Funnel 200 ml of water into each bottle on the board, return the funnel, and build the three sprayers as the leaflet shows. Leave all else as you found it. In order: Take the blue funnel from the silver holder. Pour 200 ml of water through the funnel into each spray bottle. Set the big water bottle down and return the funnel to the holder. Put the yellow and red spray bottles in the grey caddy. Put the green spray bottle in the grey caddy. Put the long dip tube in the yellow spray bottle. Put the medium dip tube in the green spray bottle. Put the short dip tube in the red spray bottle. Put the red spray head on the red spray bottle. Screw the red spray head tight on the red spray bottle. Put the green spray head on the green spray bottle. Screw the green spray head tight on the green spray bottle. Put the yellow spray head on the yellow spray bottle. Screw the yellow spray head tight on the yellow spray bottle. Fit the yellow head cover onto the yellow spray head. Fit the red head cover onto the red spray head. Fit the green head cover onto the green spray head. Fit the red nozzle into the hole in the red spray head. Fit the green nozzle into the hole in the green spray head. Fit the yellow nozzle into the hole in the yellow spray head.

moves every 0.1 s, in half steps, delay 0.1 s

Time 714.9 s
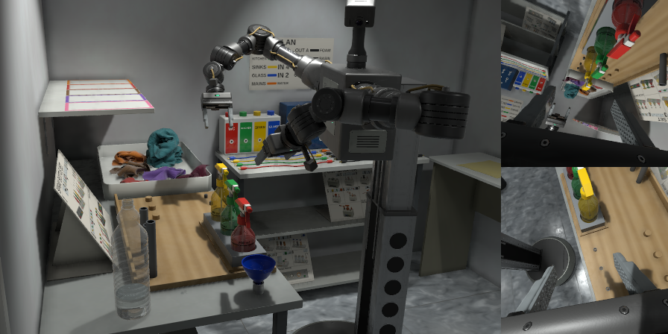C517 R474598688514582444403500476080e509523773 L518595570467562572412507454080e603549500

done
